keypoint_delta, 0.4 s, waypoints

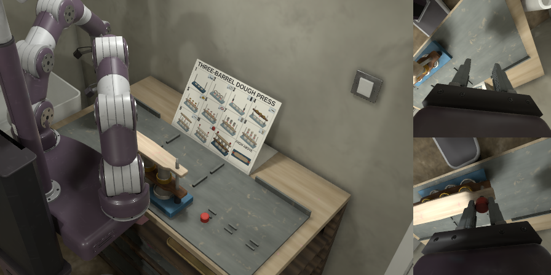R -266 987 1246, 0 100 0, -65 0 76, 30. L -342 985 1447, 0 100 -1, 0 1 100, 50. Base. Camera 1226, 3 65 76, 100 -4 0

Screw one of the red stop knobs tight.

R500499500468500492531500507 L499501500501499500499499500 B501499500
